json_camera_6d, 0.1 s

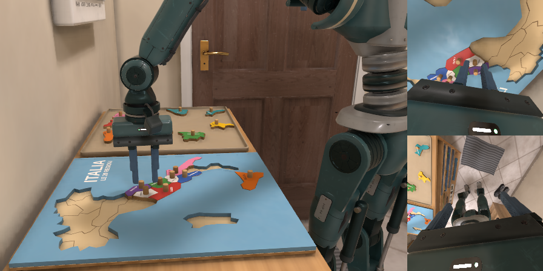R 381 -438 1266, 0 95 32, 81 -19 55, 110. L -118 82 751, 0 95 32, -99 5 -15, 27. Base. Camera 375, 0 -95 -32
{"right": {"position": [0.381, -0.438, 1.266], "rotation": [-0.585, -0.259, 0.769, 0.811, -0.187, 0.555], "gripper": 0.110}, "left": {"position": [-0.118, 0.082, 0.751], "rotation": [0.160, 0.319, -0.934, -0.987, 0.048, -0.153], "gripper": 0.027}, "base": [0.000, 0.000, 0.000]}

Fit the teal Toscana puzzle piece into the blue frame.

{"right": {"position": [0.381, -0.438, 1.266], "rotation": [-0.585, -0.259, 0.768, 0.811, -0.187, 0.555], "gripper": 0.110}, "left": {"position": [-0.119, 0.076, 0.748], "rotation": [0.161, 0.320, -0.934, -0.987, 0.049, -0.153], "gripper": 0.027}, "base": [0.000, 0.000, 0.000]}
